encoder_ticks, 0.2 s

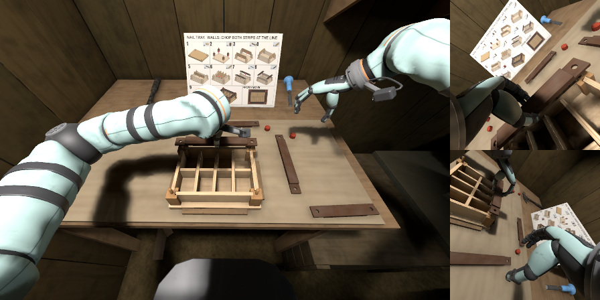R joints 81 82 -56 103 130 -74 5, 516 -240 185, 0 0 -100, 57 82 0, 60, tips 13 3 105, 20 75 105, 6 75 105. L joints 80 36 -55 117 95 -134 133, 478 27 119, 2 0 -100, -100 -1 -2, 25, tips 13 -17 104, 17 -54 106, 3 -54 105. Torso joints 223. Base. Head 1 42. Camera 154 -1 461, 63 1 -77, 1 -100 0
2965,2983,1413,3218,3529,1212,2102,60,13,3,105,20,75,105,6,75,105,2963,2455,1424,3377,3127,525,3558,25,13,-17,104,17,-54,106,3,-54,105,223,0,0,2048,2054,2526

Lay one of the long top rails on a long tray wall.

2965,2983,1413,3218,3529,1212,2102,61,13,3,105,20,75,105,5,75,105,2958,2453,1422,3378,3118,527,3555,10,15,-36,100,17,-41,102,4,-49,104,223,0,0,2048,2055,2526
